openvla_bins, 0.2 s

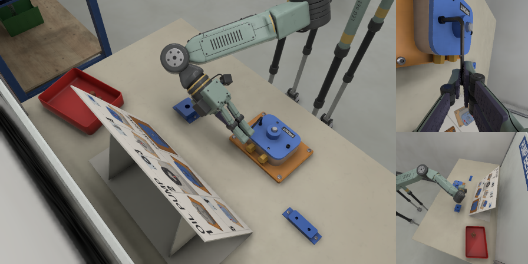R 111 5 816, 68 73 10, 38 -23 -90, 4. Base. Camera 766, -1 -57 -82

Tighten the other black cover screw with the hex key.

123 124 130 127 139 143 0 128 128 128
